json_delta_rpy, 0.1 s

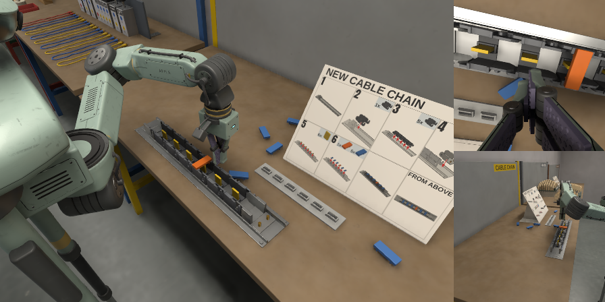R 537 -56 102, 1 0 -100, -20 98 0, 0. Base. Camera 185 -506 643, 47 57 -67, 75 -66 -4

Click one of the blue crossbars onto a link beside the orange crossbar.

{"arm": {"position": {"x": 2.6, "y": -1.2, "z": -0.9}, "rotation": {"roll": 0.0, "pitch": 0.0, "yaw": -3.0}, "grip": 0.27}}
